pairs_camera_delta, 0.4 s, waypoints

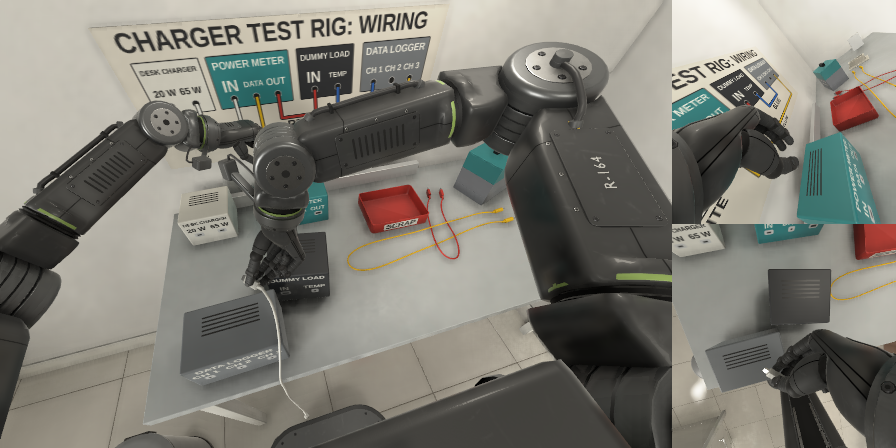R -125 85 407, -52 85 6, 38 17 91, 3, tips 13 31 105, 20 46 106, 5 47 105, -8 36 47, -18 35 43. L -158 -147 582, 30 41 86, -71 70 -8, 16, tips 13 -25 104, 20 -53 105, 5 -53 105, -8 -34 55, -18 -33 50. Base. Head -16 50. Camera 577, 0 -65 -76

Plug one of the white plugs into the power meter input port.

R: position x=+0 y=+0 z=+0 grip=-3 thumb thumb_x=+3 thumb_y=+16 thumb_z=-6 index index_x=-2 index_y=-9 index_z=-3 middle middle_x=+0 middle_y=-7 middle_z=-4 ring ring_x=+0 ring_y=+0 ring_z=+0 little little_x=+0 little_y=-1 little_z=+1 | L: position x=+0 y=+0 z=+0 rotation rx=+0.0 ry=+0.0 rz=+0.0 grip=+1 thumb thumb_x=+0 thumb_y=+0 thumb_z=+0 middle middle_x=+0 middle_y=+0 middle_z=+0 ring ring_x=+0 ring_y=+0 ring_z=+1 little little_x=+1 little_y=+0 little_z=+0 | base forward=+0 left=+0 turn_left=+0.0 | head pan=+9.1 tilt=+14.7
